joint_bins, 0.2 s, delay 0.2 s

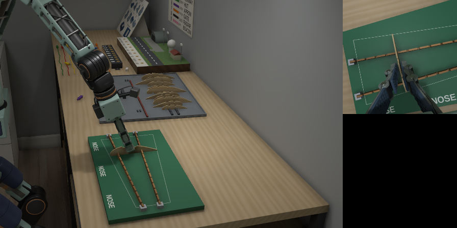R joints 44 27 1 107 24 33 -62, 469 -316 899, 34 1 -94, 1 -100 -1, 11. Torso joints 305. Base. Camera 250 -1455 1537, 27 87 -42, 96 -28 3

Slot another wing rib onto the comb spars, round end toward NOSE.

121 121 125 125 123 136 139 20 128 128 128 128
